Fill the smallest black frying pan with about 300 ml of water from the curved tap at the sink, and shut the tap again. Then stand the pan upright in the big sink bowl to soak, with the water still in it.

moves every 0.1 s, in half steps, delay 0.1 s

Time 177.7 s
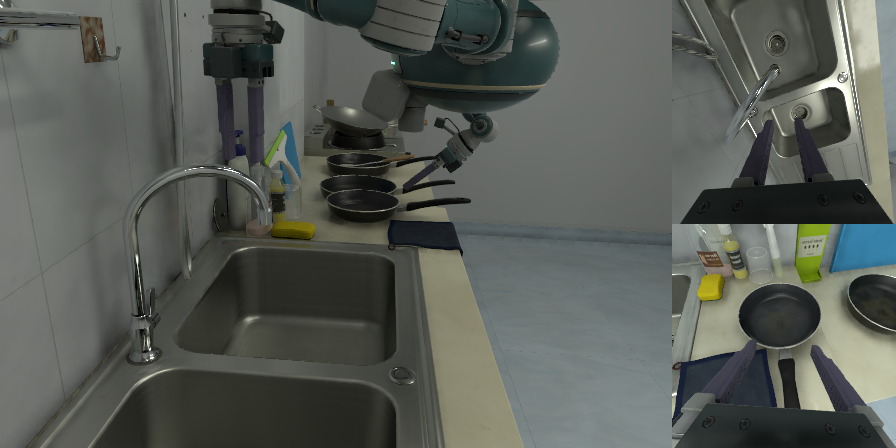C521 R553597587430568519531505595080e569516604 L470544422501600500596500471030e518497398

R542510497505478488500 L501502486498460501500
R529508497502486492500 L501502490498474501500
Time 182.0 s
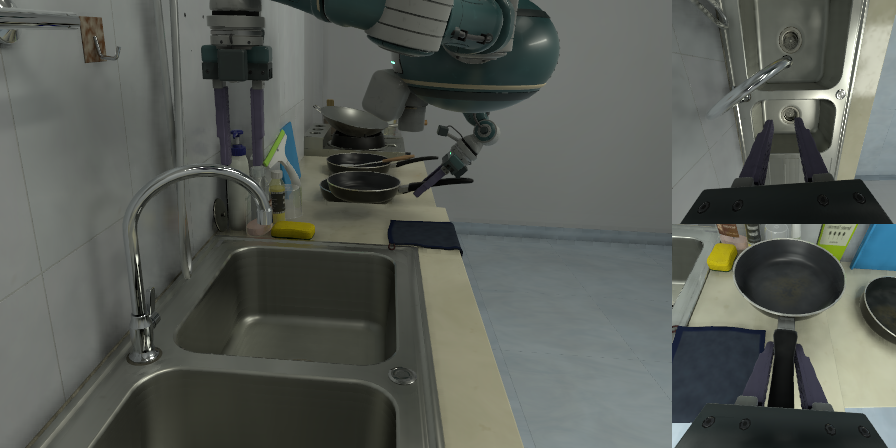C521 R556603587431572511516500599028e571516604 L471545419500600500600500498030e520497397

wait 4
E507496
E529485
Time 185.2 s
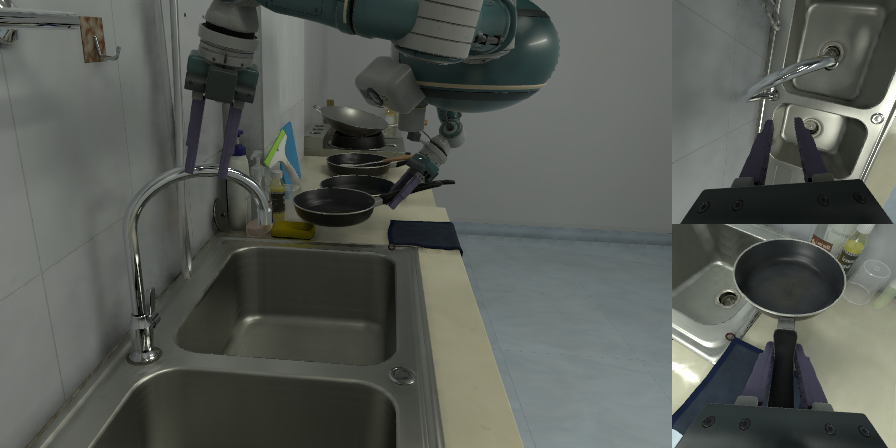C521 R532603555437573474461499592028e565515605 L458548415473595512594524523030e527499393

R441500397497472505500e461548485 L470504488511484519500
R447500396497476505500 L470504488510484516500
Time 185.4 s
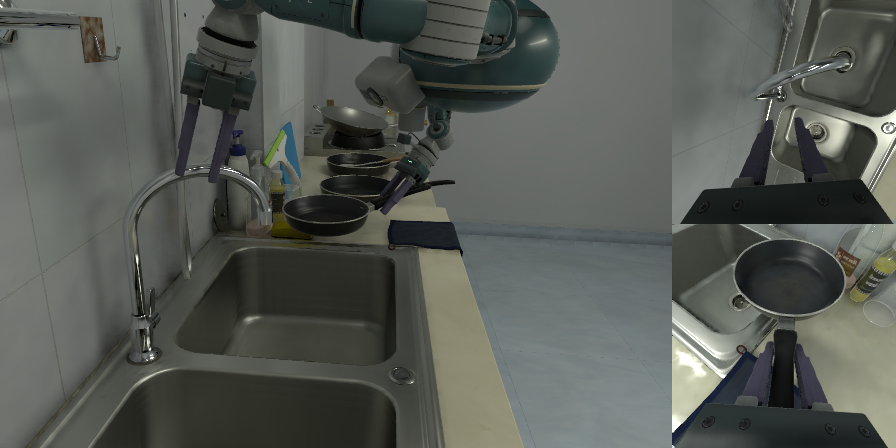C521 R526604545439572467452499588028e562520603 L455548413466593514591529529030e529500392

R448500397497476505500 L470506488510484516500
R449500395497480505500 L469506487511484519500
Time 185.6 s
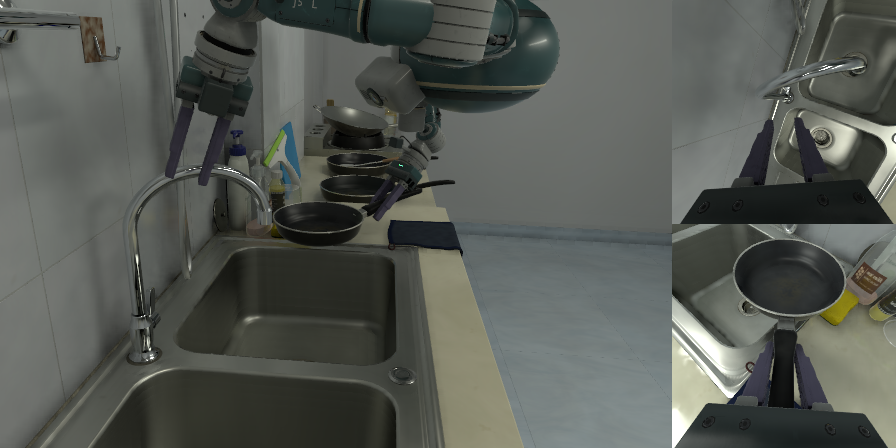C521 R522604537442572463446499584028e559522602 L453548413462591515589531534030e529500392

R452502394497482505500 L470506488511484519500
R453502392497484505500 L470504488511486519500
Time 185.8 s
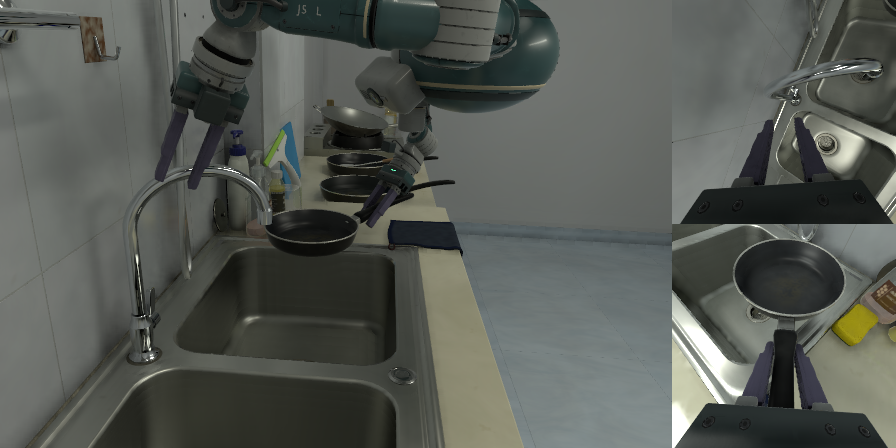C521 R517605527444573460441499580028e554528599 L450549411455588516585536540030e531500392

R454502395497486505500 L470504488511486519500
R454502395496486503500 L470504488511484519500
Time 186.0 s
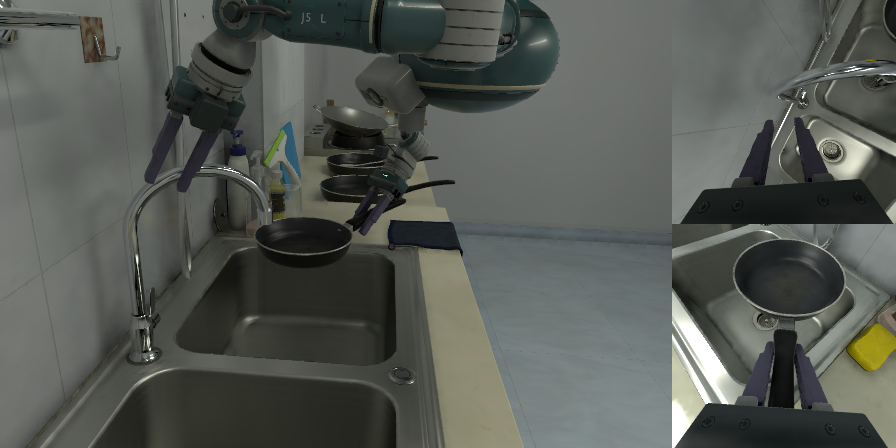C521 R513605516446572457436499577028e547534593 L447550410449584517580539545030e532501391

R456502396496486503500e431530428 L470504488511484519500
R454502395496486504500e433522423 L471504486509484518500
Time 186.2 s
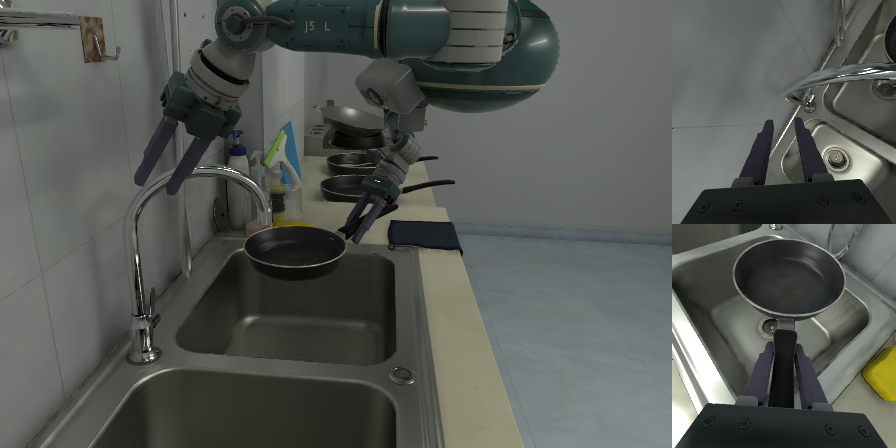C521 R508606506449573454432499574028e540539586 L444550409443580517575542551030e533501391

R456502398496486504500e444518423 L476504486508486515500
R458502404496486504500e454514426 L480502490507490512500
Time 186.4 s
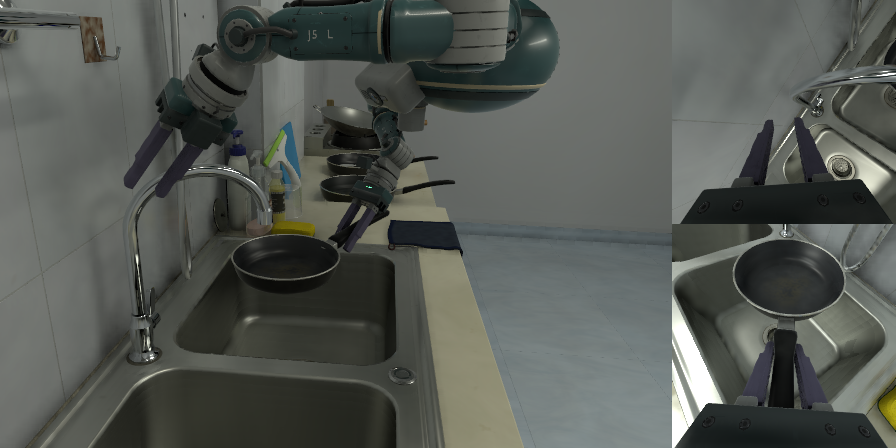C521 R504607495451572452429499570028e533541578 L441550407437576516569545556030e533501391

R465502418496488503500e466508434 L486502493505492507500
R470500430496492503500e476504444 L491500496504496506500
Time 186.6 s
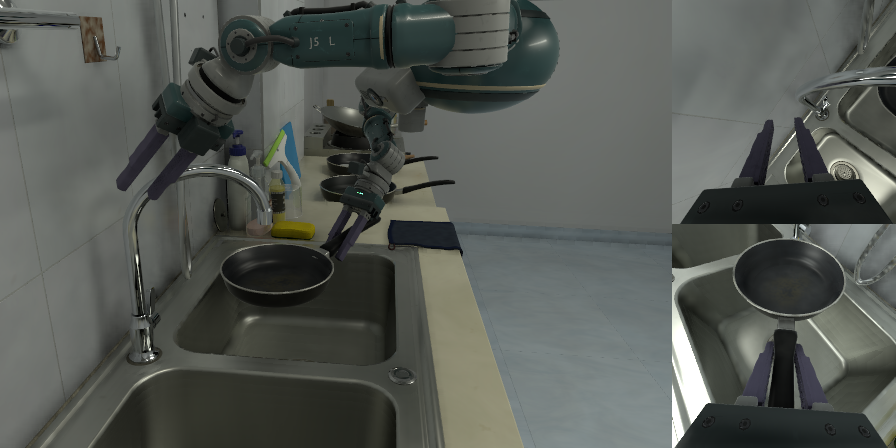C521 R500607486453572449425499566028e527543570 L439551406434573516566546560030e534502391

R478500449496494503500e486502460 L496500500
R485500463e491502473
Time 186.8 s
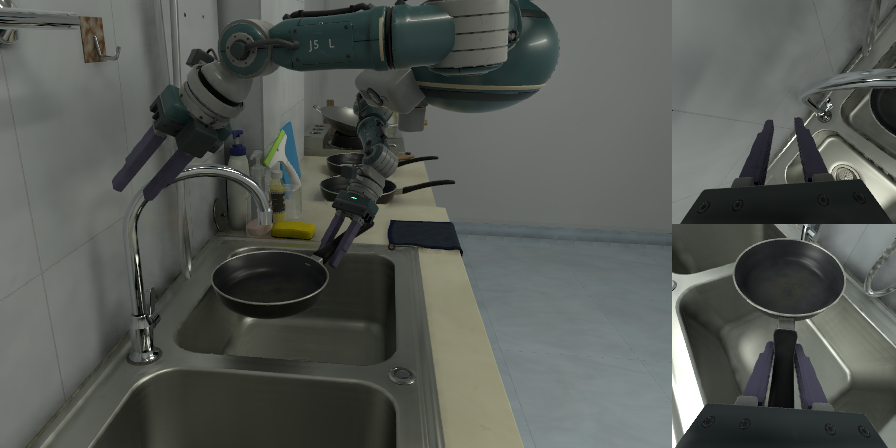C521 R497608479455573448423499564028e524543563 L438551406432572516564547561030e534502391

R491498482496498503500e498502490 L499500502
Re503502499
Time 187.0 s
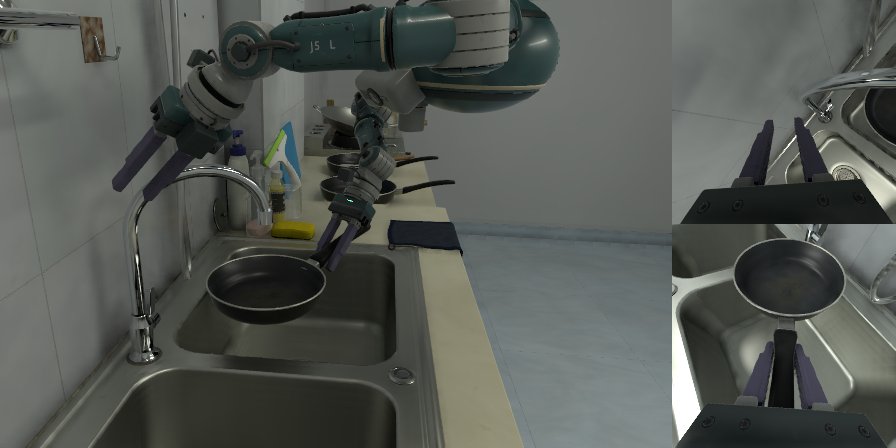C521 R496608476456572447423499563028e522543559 L438551406432572516564547561030e534502391

hold
hold
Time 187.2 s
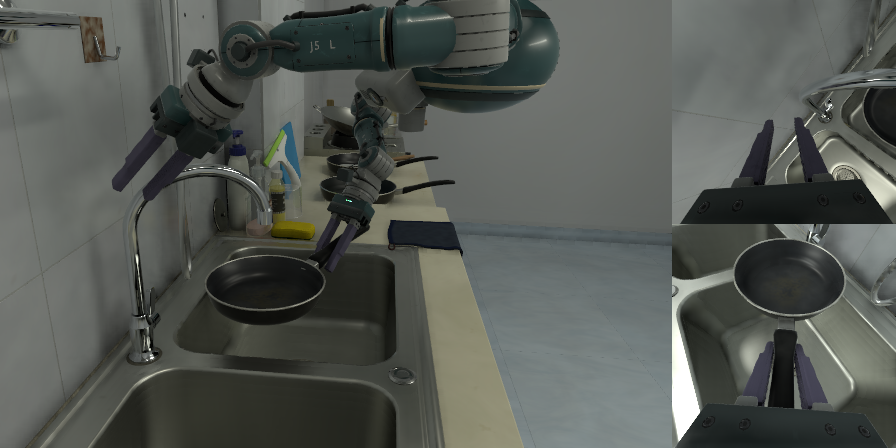C521 R496608476456572447422499563028e522543559 L438551406432572516564547561030e534502391

hold
R498498499495500502500
L500500500500498500500
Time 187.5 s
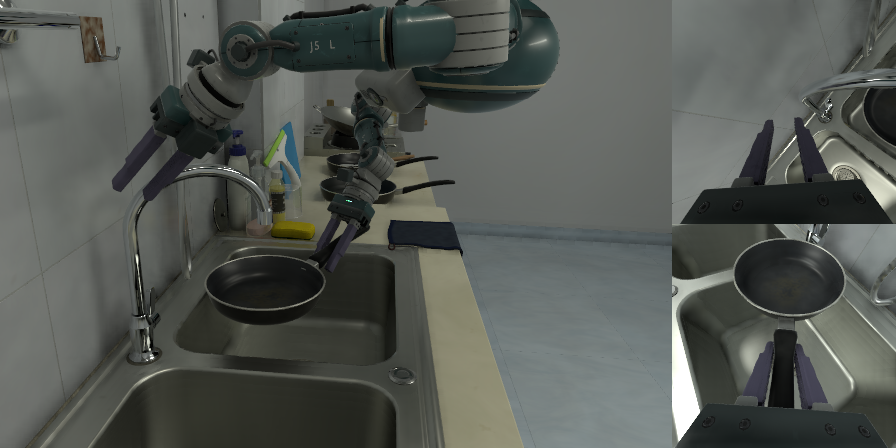C521 R496608476456572447422499563028e522543559 L438551406432572516564547561030e534502391

Le501508503
hold
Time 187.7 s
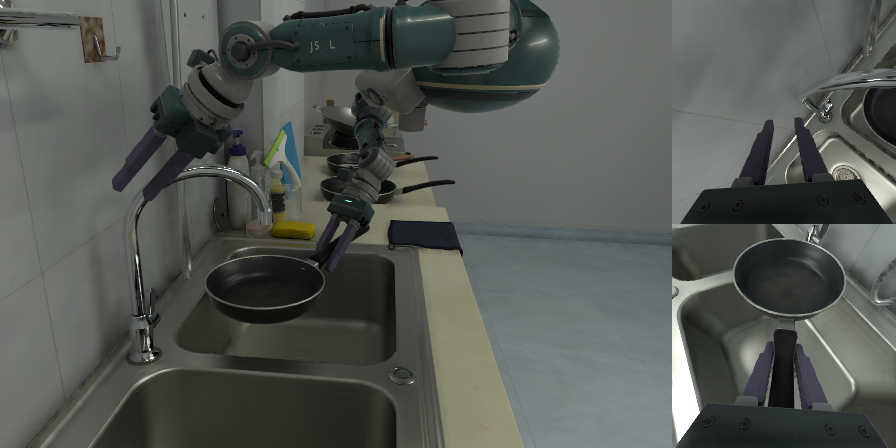C521 R496608476456571446422500563028e523543559 L438551406432572516564547561030e534502391

Re503502504 Le499516502
hold
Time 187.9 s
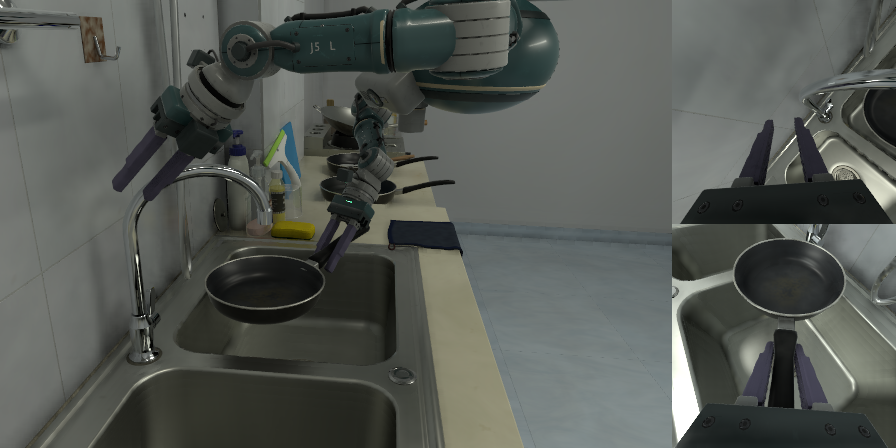C521 R496608476456572446422500563028e522543559 L438551406432572516564547562030e534503391

R500498500497500501500 Le501518503
hold
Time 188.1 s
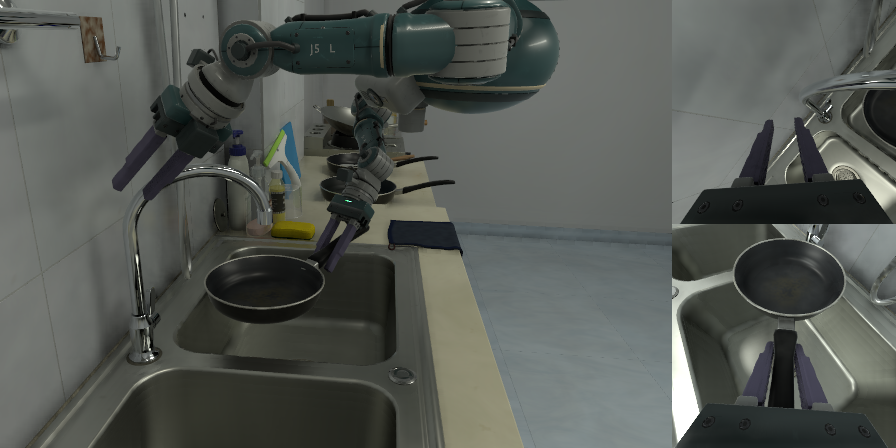C521 R496608476456571446422500563028e522543559 L438551406432572516564546561030e534505391

Le498522504
Le500528504
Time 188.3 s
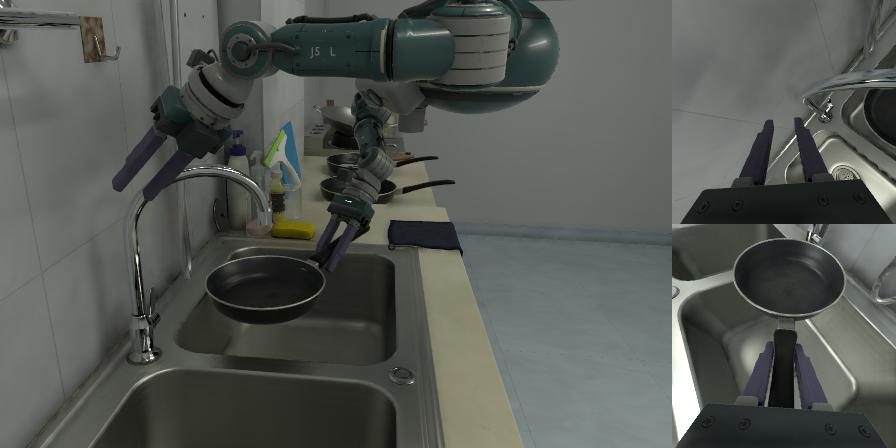C521 R496608476456572446422500563028e522543559 L438551406432572516564546562030e534506391

Le499532506
Le498536508
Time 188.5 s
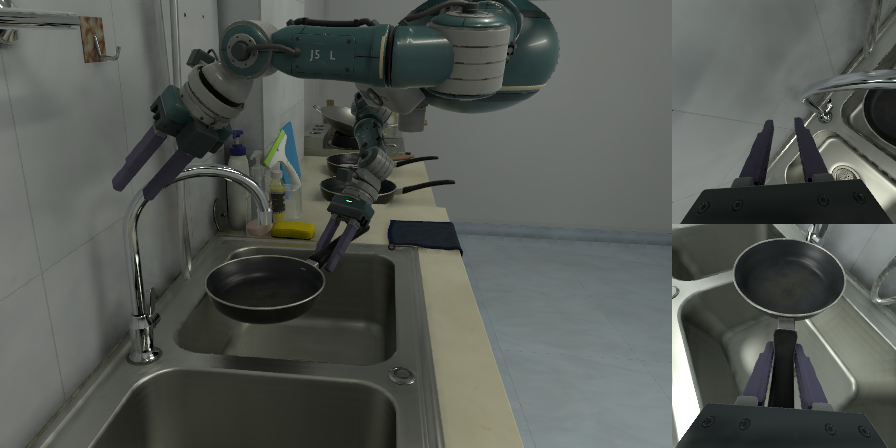C521 R496608476456572446422500563028e522543559 L438551406432572516564546561030e534508391

L498498499500500500500e495538511
Le493544514
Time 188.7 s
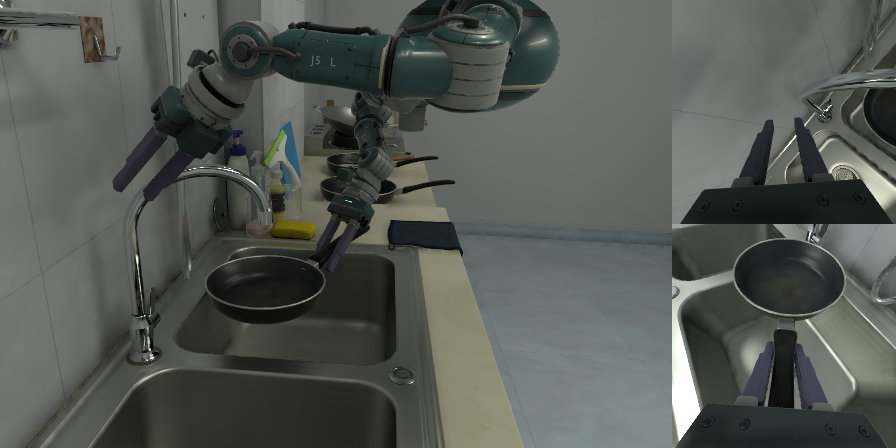C521 R496608476456572446422500563028e523543559 L438551406432572516564547561030e534512392

Le491546518
Le490552524
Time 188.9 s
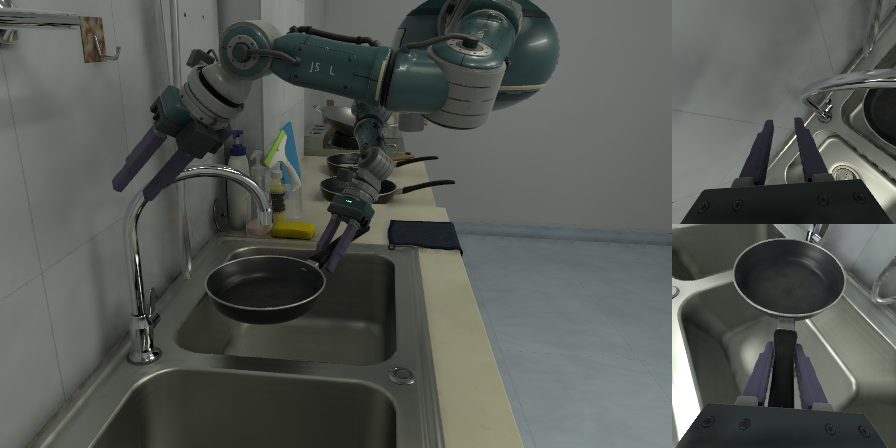C521 R496608476456572446422500563028e522543559 L438551406432572516564546561030e534516393

Le486554529
Le483554534
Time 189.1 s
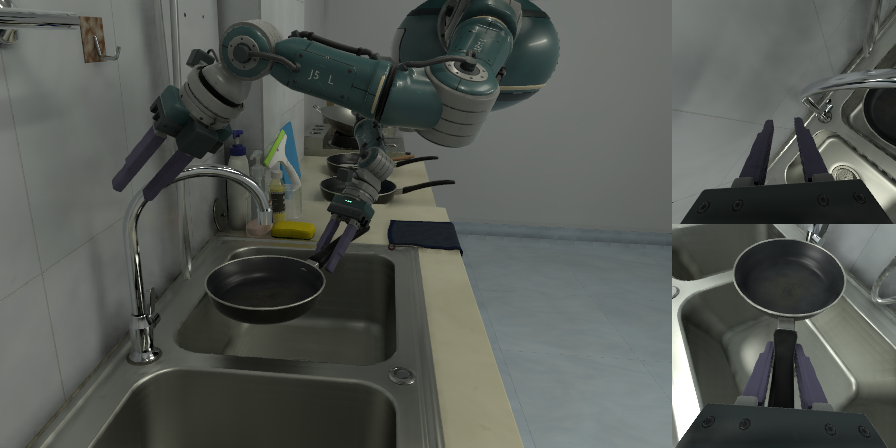C521 R496608476456572446422500563028e522543559 L438551406432572516564546561030e533521396

L498500499e479550539
Le475544541
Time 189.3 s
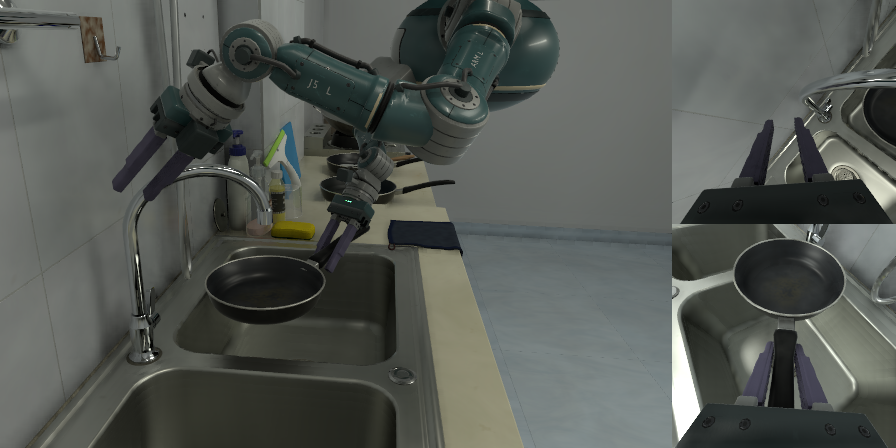C521 R496608476456572446422500563028e522543559 L438551406432572516564546561030e531527399

Le481530533
hold
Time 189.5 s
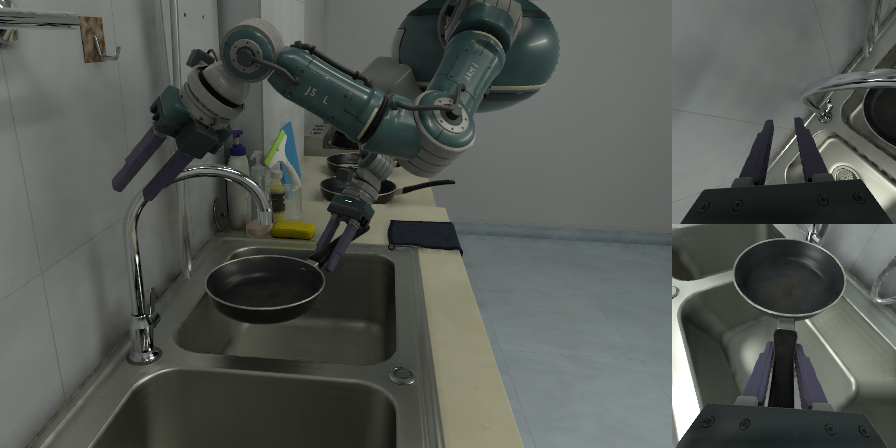C521 R496608476456572446422500563028e522543559 L438551406432572516564546561030e529531403

hold
hold
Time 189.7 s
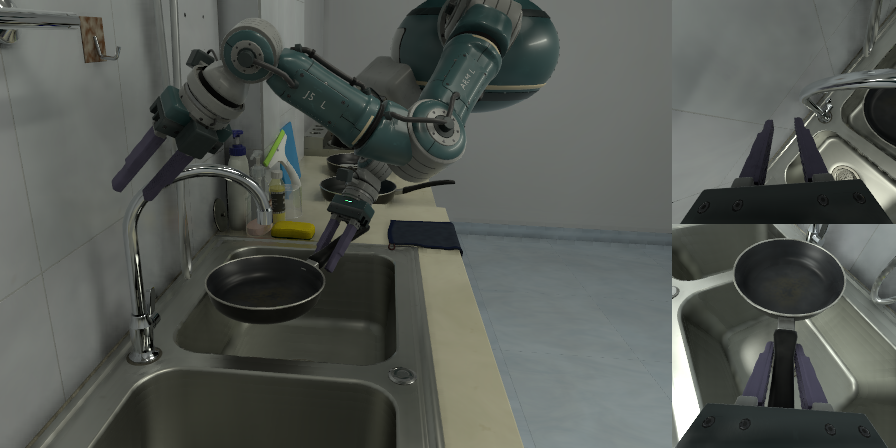C521 R496608476456572446422500563028e523543559 L438551406432572516564546561030e528533405

L500500500
R498506499e501510503 L500508500e500510500
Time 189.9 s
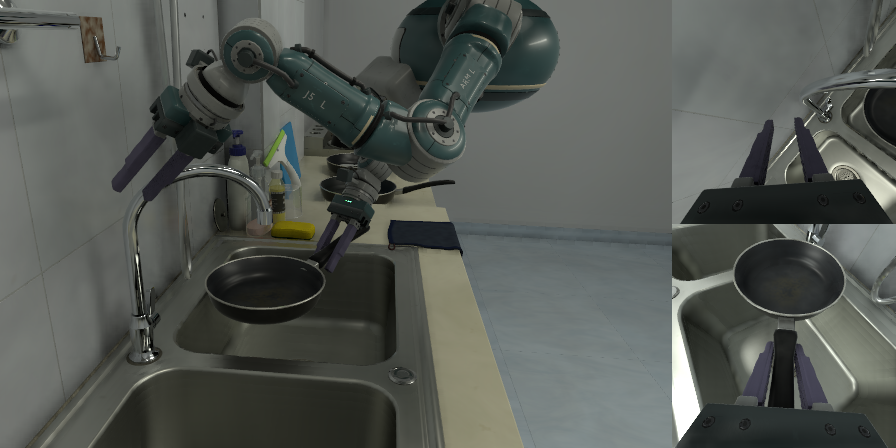C521 R496608476456572446422500563028e523543559 L438551406432572516564546561030e528533405

R498520499e501526503 L500524500e500526500
R500538500e504542502 L500540500e500540500
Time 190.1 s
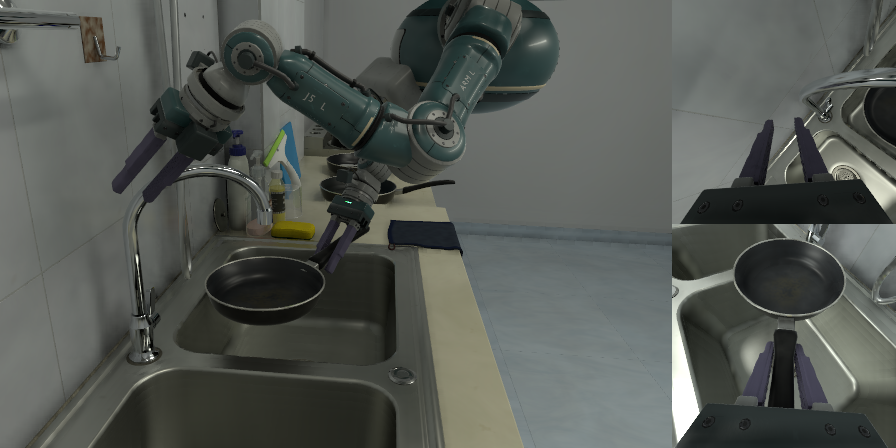C521 R496610476456572446422500563028e522545559 L438553406432572516564546561030e528535405

R500550500e506550501 L500552500e502548501
R500552500e507552499 L500554500e504550502
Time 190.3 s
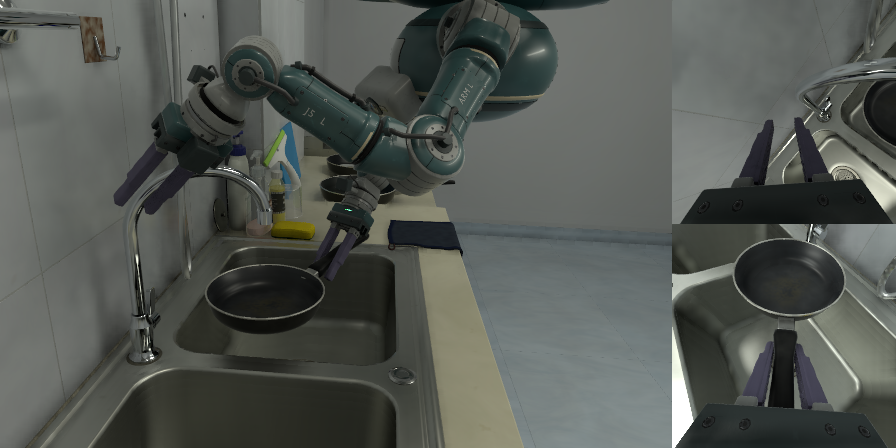C521 R496615476456572446422500563028e523549559 L438558406432572516564546561030e528540405

R498550499e506550501 L500552500e502548501
R498542499e504548502 L498546499e500544500
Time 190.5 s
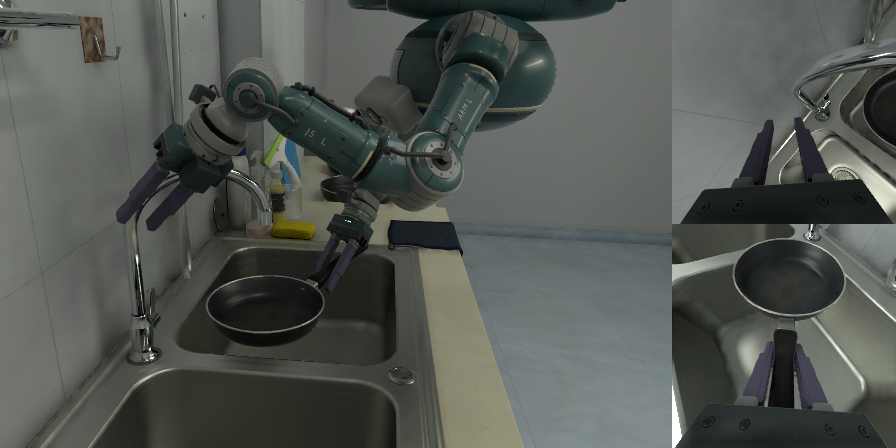C521 R496621476456572446422500563028e523554559 L438564406432572516564546561030e528545405

R498540499e503546504 L498542499e498544499
R500540500e503546504 L500542500e500544500
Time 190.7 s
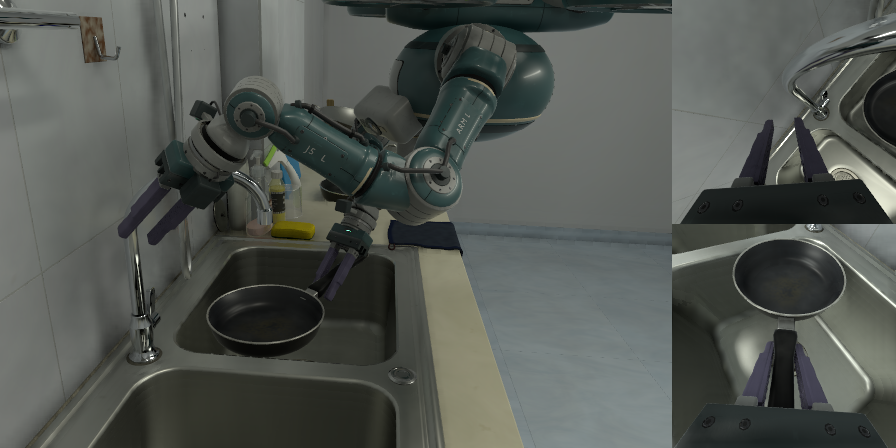C521 R496625476456572446422500563028e523559559 L438568406432572516564546561030e528549405

R500536500e502544505 L500538500e498542499
R500522500e499536506 L500526500e496532498
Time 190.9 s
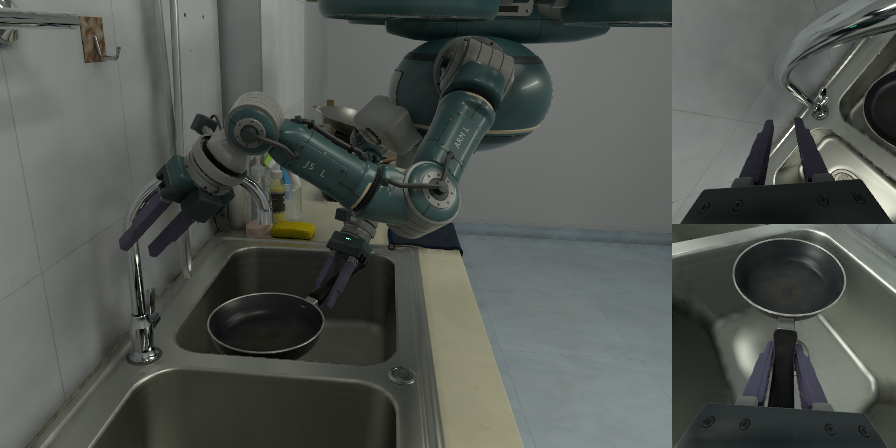C521 R496628476456572446422500563028e523561559 L438571406432572516564546561030e528551405

Re500520504
hold
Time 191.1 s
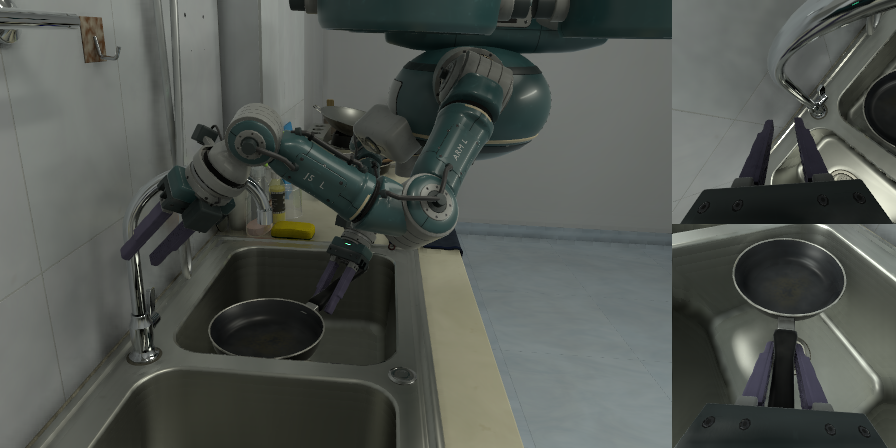C521 R496630476456572446423500563028e522565559 L438574406432572516564546561030e528556405

hold
hold
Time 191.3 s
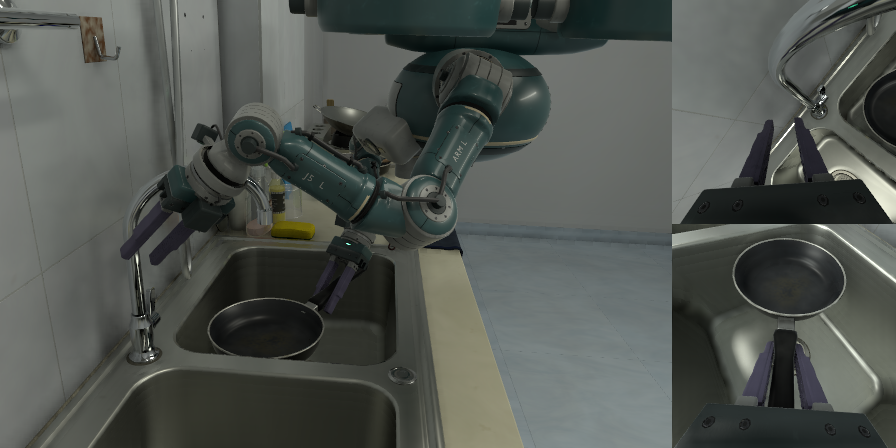C521 R496630476456572446422500563028e522565559 L438573406432572516564547561030e527556405

hold
R498498499 L500506504503498499500
L502512510507494499500
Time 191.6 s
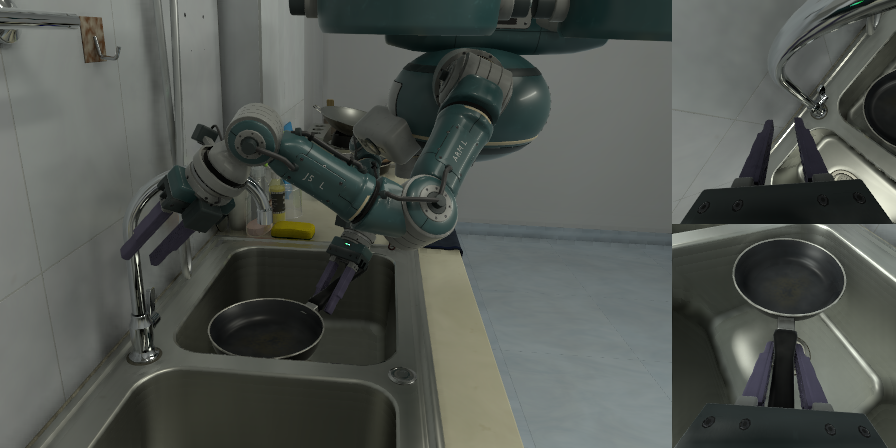C521 R496630476456572446422500563028e522565559 L438573406432572516564546561030e528556405

L505522518513490500500
L505530522518488500500
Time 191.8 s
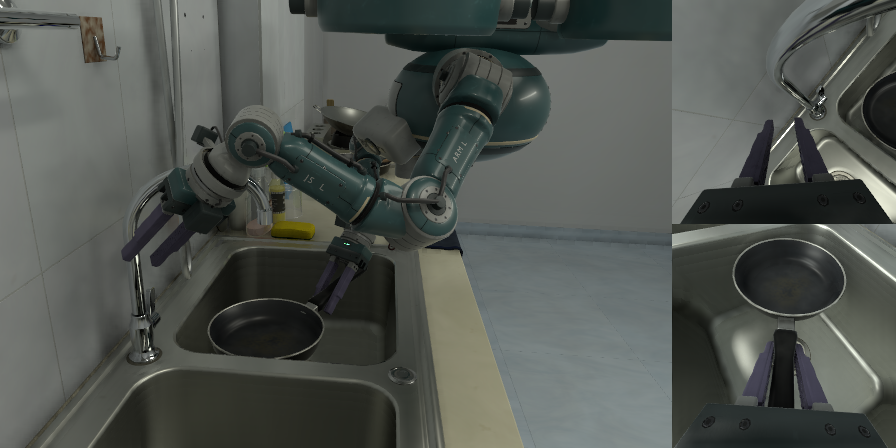C521 R496630476456572446422500563028e522565559 L438574407432572516563545563030e528556406

L506538529520484501500
L506542534523482503500
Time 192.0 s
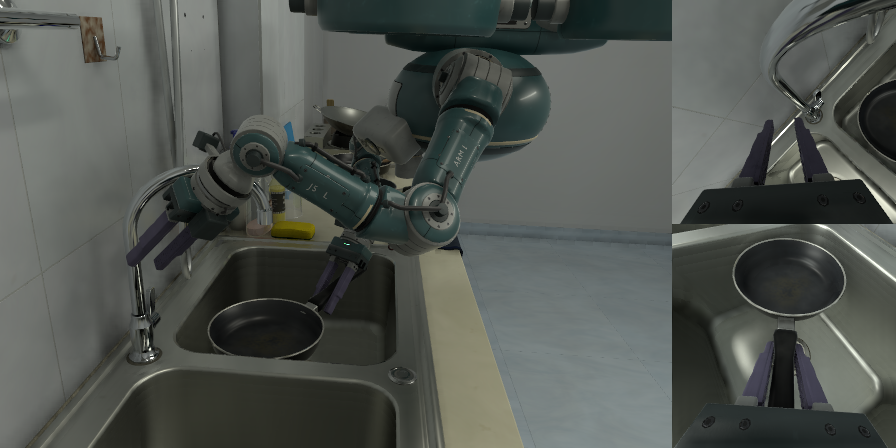C521 R496630476456572446422500563028e522565559 L439577409432571518560541569030e529559407

L508546538527480504500
L508548538526480506500
